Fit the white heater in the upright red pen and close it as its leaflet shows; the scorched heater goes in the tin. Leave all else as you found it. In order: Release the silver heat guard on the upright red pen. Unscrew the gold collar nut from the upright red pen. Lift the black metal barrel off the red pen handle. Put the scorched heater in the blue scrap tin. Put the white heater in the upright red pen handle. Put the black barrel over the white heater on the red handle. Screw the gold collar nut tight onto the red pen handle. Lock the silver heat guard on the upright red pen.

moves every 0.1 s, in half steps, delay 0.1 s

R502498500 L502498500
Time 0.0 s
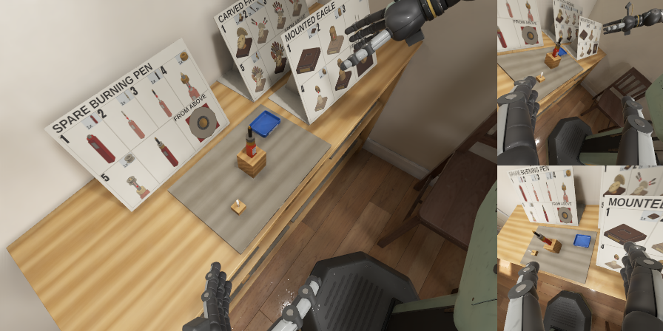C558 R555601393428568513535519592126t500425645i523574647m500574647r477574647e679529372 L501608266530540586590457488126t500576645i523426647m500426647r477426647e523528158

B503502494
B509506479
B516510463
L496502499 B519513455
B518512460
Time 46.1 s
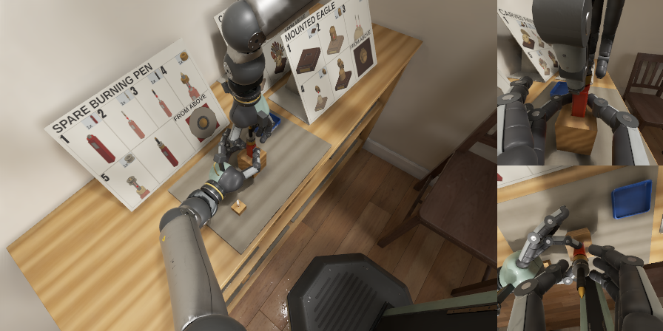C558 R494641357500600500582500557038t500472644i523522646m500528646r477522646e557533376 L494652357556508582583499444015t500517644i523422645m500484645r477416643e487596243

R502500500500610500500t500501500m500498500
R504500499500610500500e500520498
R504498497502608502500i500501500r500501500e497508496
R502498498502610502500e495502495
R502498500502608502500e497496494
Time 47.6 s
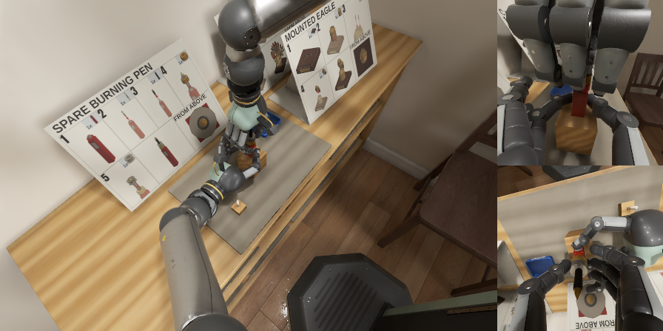C558 R494641357500600500420500440027t500478644i523523646m500522646r477523646e558538377 L494652357556508582583500444015t500517644i523422645m500484645r477416643e488595243

R502498500500610502500t500521492i500489497m500489497r500489497e493496495
R502498500502610502500t500521491i500489497m500489497r500489497e499504496
R502498498500602502500t500520491i500490497m500487496r500490497
R500498498500562502500m500484496
Rt500518492i500496499m500483495r500496499
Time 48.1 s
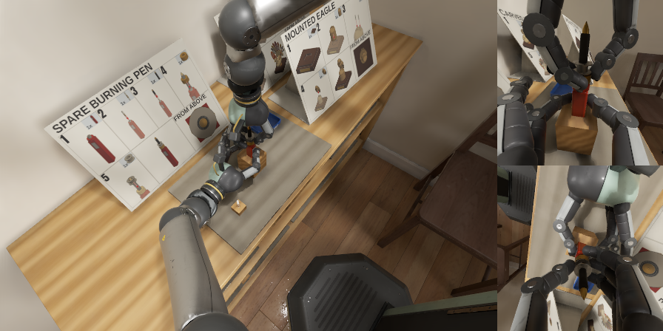C558 R494641357500600500407500536019t500484643i523511643m500521646r477511643e559540378 L494652357556508582583500444015t500517644i523422645m500484645r477416643e487595243

Rt500518492m500482495
R498498500500490500500i500498500r500498500
R498498502500452500500m500481494e488484492
R498498500500410500500t500519492
R498498500498392498500i500499500r500499500
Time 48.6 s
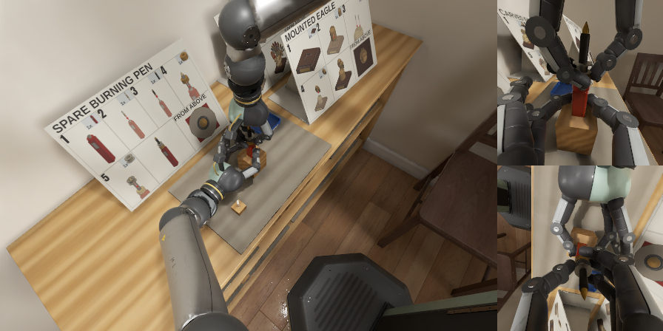C558 R494641357500600500405500531019t500485643i523507642m500521646r477507642e558539377 L494652357556508582583500444015t500517644i523422645m500484645r477416643e487595243

R498498500498390498500
R500498498498388500500
R499498496498386500500
R499498496500388498500e484472480
R499498496500388498500
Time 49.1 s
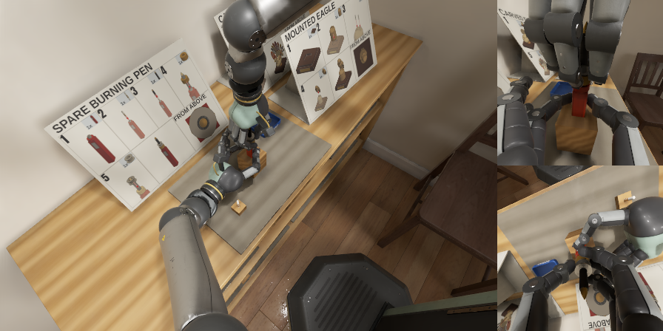C558 R494641358500600500424500435019t500485643i523506642m500521647r477506642e557532376 L494652357556508582582499443015t500517644i523422645m500484645r477416643e487595243

R501498496498388498500
R501498496498390498500t500519491i500499500m500479493r500499500
R501500494500388498500e490490488
R503500493500386498500e495504495
R505500495498386498500e497508496
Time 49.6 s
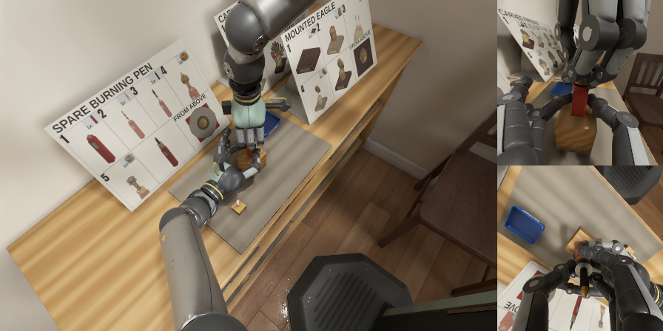C558 R494640358500600501516501401019t500486643i523506642m500522647r477506642e555525373 L494652357556508582582499443015t500517644i523422645m500484645r477416643e488595243

R505500495498388498500e497506496
R507500495500386498500e498504498
R507500495500388498500e498506498
R508500497498388498500e497506496
R508500499498388498500e497500496
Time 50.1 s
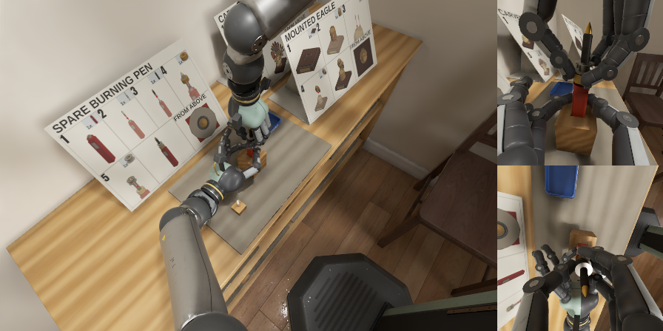C558 R493640357500600500593501464019t500486643i523505642m500522647r477505642e555526373 L495652357557508582582500443015t500517644i523422645m500484645r477416643e488595243

R508500499500388498500e498502498
R508500501500388498500i500499500m500478492r500499500e500510502
R509500503500388498500e500506502
R509500503500388498500e497500496
R507500505500388498500e498500498
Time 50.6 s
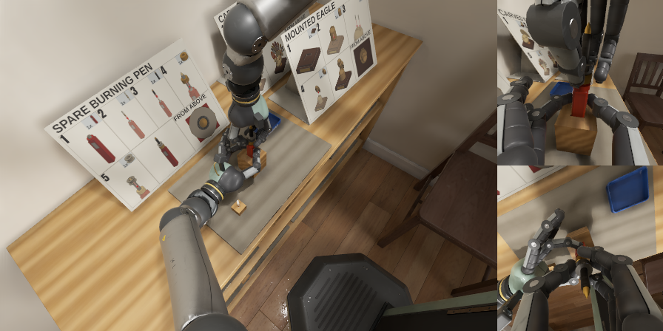C558 R493640357500600500578500562019t500486643i523505642m500522647r477505642e555526373 L494652357556508582582500443015t500517644i523422645m500484645r477416643e488595243

R507500505498388498500e500504502
R505500505498390498500t500518492
R505500505500396500500
R505500505502434500500
hold
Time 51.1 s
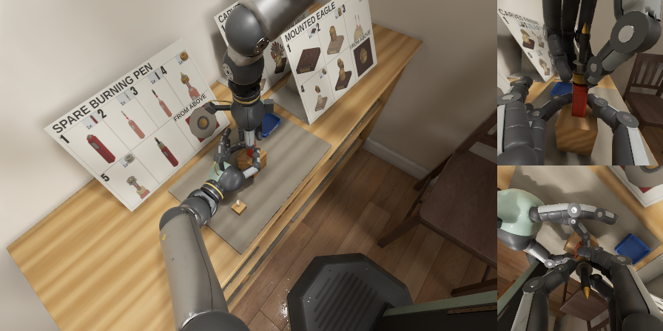C558 R494640356500600499488501599019t500486643i523505642m500522647r477505642e553523371 L494652357556508582583500444015t500517644i523422645m500484645r477416643e488595244

R503500508500494500500t500517493i500501500r500501500
hold
hold
R501498506
R501496506t500517493m500479493
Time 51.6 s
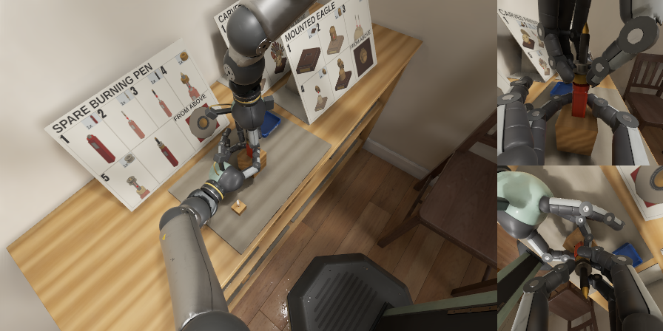C558 R494640357500600500478501597019t500485644i523505642m500521647r477505642e553522371 L494652357556508582583499444015t500517644i523422645m500484645r477416643e488595244

R503494506i500501501r500501501
R503494504t500517493m500480493
Rt500516493
hold
Rt500514494i500501500r500501500
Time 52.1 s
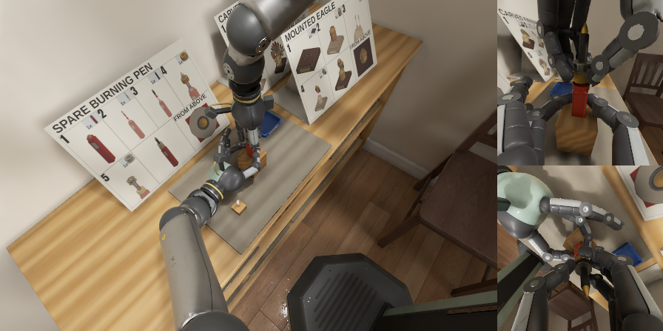C558 R494640357501600500478501597019t500485644i523506643m500521647r477506643e553521371 L494652357556508582582499443015t500517644i523422645m500484645r477416643e488595244

Rm500481493
Rt500513494
hold
Lt500485494m500525487r500496497
R503500504 Lt500495498m500509497r500498499
R503502504t500511496m500485495 Lt500501500m500500501r500499500
Rt500504499m500495499 Lm500499500
Rt500499500m500501500 Lt500501500
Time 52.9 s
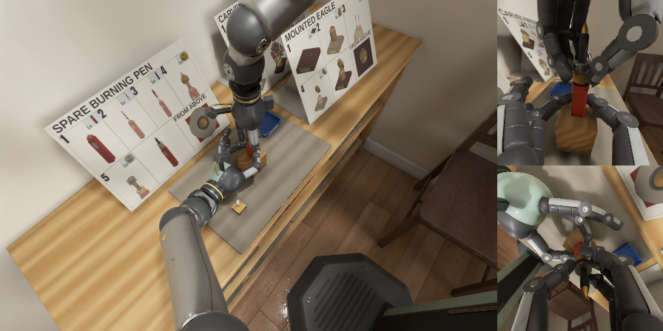C558 R494640357500600500478501597019t500484644i523507643m500521647r477507643e553522371 L494652357556508582583499444018t500518644i523422645m500482646r477416643e488595244

Ri500501500r500501500 Lt500501500m500500499
R503500504t500500499i500502500m500501500r500502500 Lt500504500i500495498m500498499r500497498
Rt500500499m500501500 Lt500509500i500489495m500494500r500492495
Rt500498499i500504500m500503500r500504500 Lt500512500i500486492m500489500r500487491
Rt500494500i500510502m500506500r500510502 Li500486492r500487491
